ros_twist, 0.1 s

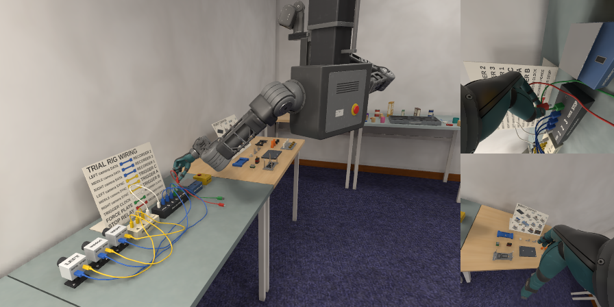R 399 -352 552, 0 0 -100, 100 0 0, 96, tips 15 -12 123, 21 106 124, 4 106 125, -13 107 122. L 558 431 129, -38 64 -67, -90 -42 11, 1, tips 19 -35 124, 16 -57 126, 7 -45 62, -10 -43 56. Base. Camera -694 1004 681, 77 -56 -30, -60 -80 -4

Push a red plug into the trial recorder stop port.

right_twist: {linear: {x: 0.000, y: 0.000, z: 0.000}, angular: {x: 0.00, y: 0.00, z: 0.00}}
right_gripper: {position: 0.096}
right_thumb: {thumb_x: 0.000, thumb_y: 0.000, thumb_z: 0.000}
right_index: {index_x: 0.000, index_y: 0.000, index_z: 0.000}
right_middle: {middle_x: 0.000, middle_y: 0.000, middle_z: 0.000}
right_ring: {ring_x: 0.000, ring_y: 0.000, ring_z: 0.000}
left_twist: {linear: {x: 0.020, y: -0.007, z: -0.107}, angular: {x: 0.10, y: -0.10, z: 0.16}}
left_gripper: {position: 0.000}
left_thumb: {thumb_x: 0.000, thumb_y: 0.000, thumb_z: 0.000}
left_index: {index_x: 0.000, index_y: 0.000, index_z: 0.000}
left_middle: {middle_x: 0.000, middle_y: 0.000, middle_z: 0.000}
left_ring: {ring_x: 0.000, ring_y: 0.000, ring_z: 0.000}
cmd_vel: {linear: {x: 0.000, y: 0.000}, angular: {z: 0.00}}
